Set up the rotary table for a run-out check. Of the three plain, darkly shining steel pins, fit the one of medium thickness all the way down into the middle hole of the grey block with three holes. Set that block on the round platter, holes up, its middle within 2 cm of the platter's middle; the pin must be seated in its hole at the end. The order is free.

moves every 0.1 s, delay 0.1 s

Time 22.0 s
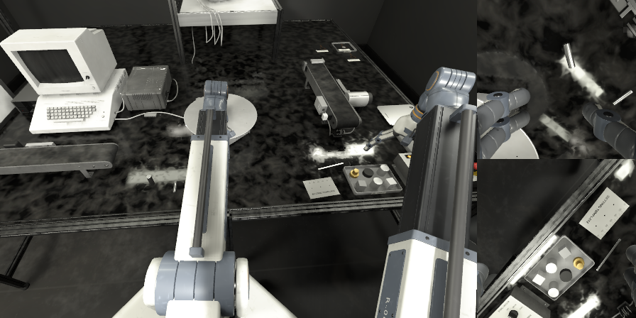C550 R616631363500600499424500565126t500425646i512574647m488574647e605576341 L476661396492599507436500423050t500534646i512467647m488467647e481605366

L500550484496484495500
L500546488497485495500
L499535493498488496500
L499523496499492497500
L499511499500496499500
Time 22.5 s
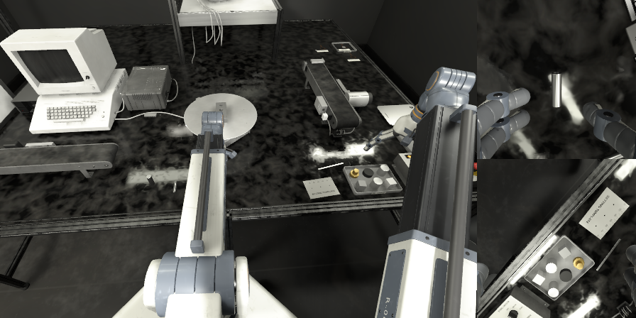C550 R616631363500600499424500565126t500425646i512574647m488574647e605576341 L476684390499600500457500409050t500534646i512467647m488467647e477621365

L500503499
hold
hold
hold
L500506499t500495500i500505500m500505500
L499515499
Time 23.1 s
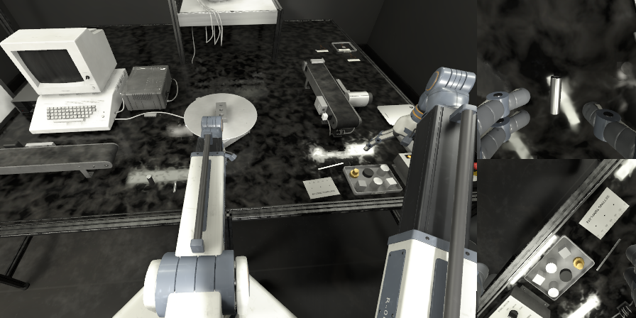C550 R616631363500600499424500565126t500425646i512574647m488574647e605576341 L476686389499600500460500409050t500534646i512467647m488467647e477623365

L499525499t500495500i500505500m500505500
L499529500t500495500i500505500m500505500
L499526500t500493498i500505499m500506499
L499519500t500498500i500503500m500503500
L499509499
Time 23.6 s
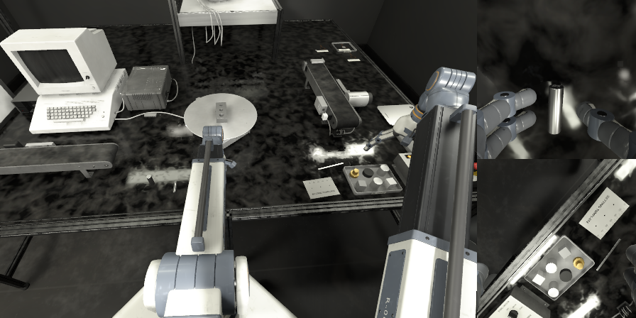C550 R616631363500600499424500565126t500425646i512574647m488574647e605576341 L476698390499600500460500409034t500525645i512475646m488475647e477633365

L500502499
hold
hold
L500500499
L500502499
L501504499
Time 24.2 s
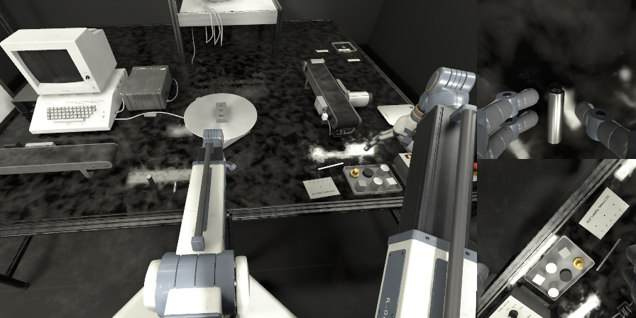C550 R616631363500600499424500565126t500425646i512574647m488574647e605576341 L476701390499600500460500409034t500526646i512475647m488475647e477634365

L501504499
L500499499
hold
hold
hold
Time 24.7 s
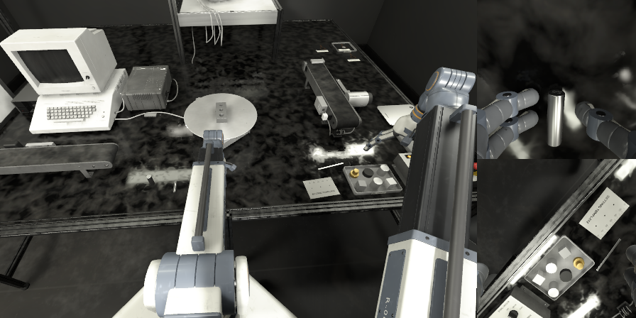C550 R616631363500600499424500565126t500425646i512574647m488574647e605576341 L476701390499600500460500409034t500526646i512475647m488475647e477634365

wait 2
Lt500495500i500504500m500504500
Lt500488500i500512500m500512500
L500498499t500487500i500512500m500512500
L500492500500497499500t500491500i500508500
L500485500500493498500t500487495i500510497m500510497
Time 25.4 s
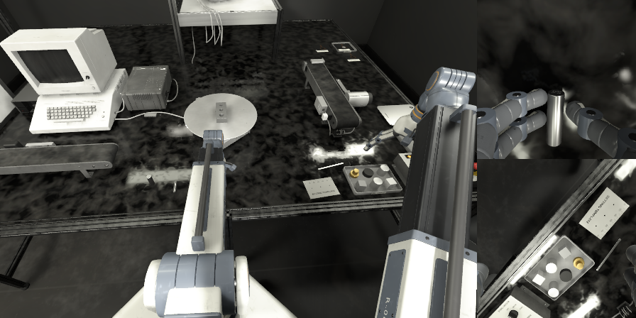C550 R616631363500600499424500565126t500425646i512574647m488574647e605576341 L476701390499600500460500408014t500516646i512485647m488484647e477634365

L500474500499489498500t500478488i500517492m500517492
L500466499499486497500t500479489i500517493m500517493
L499461499499483496500t500488495i500510496m500510496
L499460499499481496500t500508505i500495503m500495503
L499459500499481496500t500502502i500500501m500499501
